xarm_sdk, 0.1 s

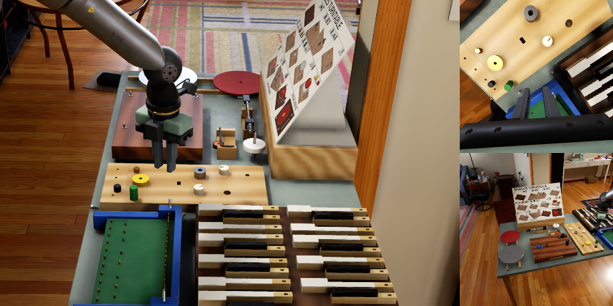R 487 259 893, 2 0 -100, 85 -52 2, 21. Base. Camera 544 -995 1673, 5 86 -51, 100 -3 5
arm.set_servo_cartesian([487.1, 259.2, 892.6, 179.1, -0.7, 58.7])
arm.set_gripper_position(160)
base.move(0.0, 0.0, 0.0)

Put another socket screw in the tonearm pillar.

arm.set_servo_cartesian([450.2, 264.4, 885.0, 175.2, -4.7, 48.0])
base.move(0.0, -0.1, 0.0)
